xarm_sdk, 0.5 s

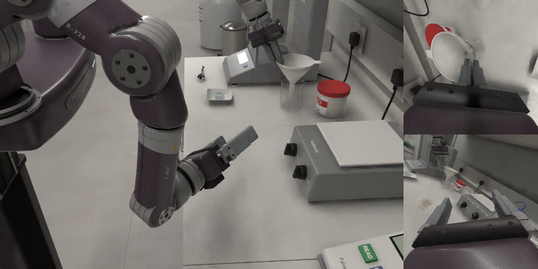R 457 -91 167, 72 69 11, 50 -62 61, 94. L 641 354 147, 42 -18 -89, -83 32 -46, 8. Camera 379 -728 598, 1 84 -55, 100 -4 -3
right.set_servo_cartesian([456.5, -91.0, 166.6, 79.8, -51.9, 142.1])
right.set_gripper_position(850)
left.set_servo_cartesian([640.9, 353.5, 147.4, -152.7, -0.8, -111.7])
left.set_gripper_position(71)

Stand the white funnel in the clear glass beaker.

right.set_servo_cartesian([456.2, -91.3, 166.8, 79.6, -51.9, 142.2])
left.set_servo_cartesian([640.9, 353.5, 127.6, -152.5, -0.6, -111.6])
left.set_gripper_position(0)
